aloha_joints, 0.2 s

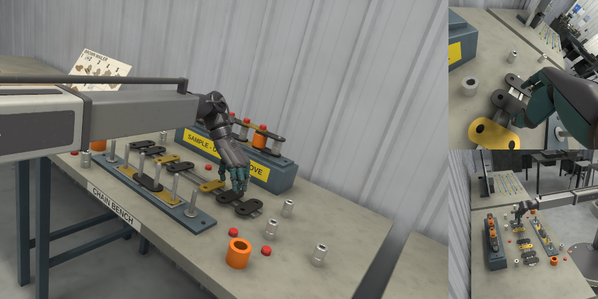R joints -8 89 276 -37 -87 96, 842 -6 912, 9 1 -100, 9 -100 0, 30, tips 15 12 122, 21 85 123, 6 28 74, -13 82 119, -28 85 105. Torso joints 617. Base. Camera 170 -496 1311, 73 59 -35, 68 -71 21
[-0.133, 1.562, 0.276, -0.648, -1.520, 1.667, 0.32, 0.015, 0.012, 0.122, 0.021, 0.085, 0.123, 0.006, 0.028, 0.074, -0.013, 0.082, 0.119, -0.028, 0.085, 0.105, 0.617, 0.000, 0.000, 0.000]

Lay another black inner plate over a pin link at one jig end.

[-0.133, 1.538, 0.278, -0.648, -1.501, 1.682, 0.32, 0.015, 0.012, 0.122, 0.021, 0.085, 0.124, 0.005, 0.028, 0.074, -0.013, 0.082, 0.119, -0.028, 0.086, 0.105, 0.617, 0.000, 0.000, 0.000]
